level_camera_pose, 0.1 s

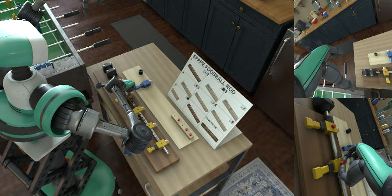R -102 1056 907, 26 97 -3, 26 -4 97, 1, tips 16 35 105, 19 56 106, 6 45 62, -10 43 56, -22 42 50. L -255 620 1082, 0 100 0, -60 1 -80, 96, tips 15 12 123, 21 -106 124, 4 -106 125, -13 -107 122, -28 -104 102. Base. Camera 1890, 0 77 64, 100 0 0
R474764477526597497526496597001t500500500i500500500m500500500r500500500l500500500 L436655520500600500440501420096t500500500i500500500m500500500r500500500l500500500 B500500500

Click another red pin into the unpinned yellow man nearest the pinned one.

R475764477526597497526496597000t502509497i502491496l501500500 L437655521
